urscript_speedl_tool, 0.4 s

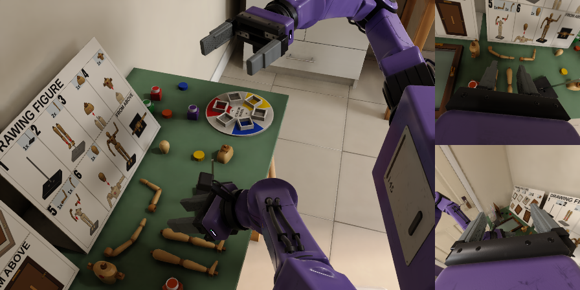R 22 395 613, -67 7 -74, -74 7 67, 94. L -65 670 481, -75 57 33, 41 0 91, 43. Base. Camera 807, 0 71 71, 100 0 0

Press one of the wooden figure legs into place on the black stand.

speedl(in_tool([0.000, -0.001, -0.001, 0.00, 0.00, 0.00]), a=5) # right
rq_move(0) # right
speedl(in_tool([0.000, 0.000, 0.000, 0.00, 0.00, 0.00]), a=5) # left
rq_move(139) # left
set_base([-0.159, -0.007, 0.241])
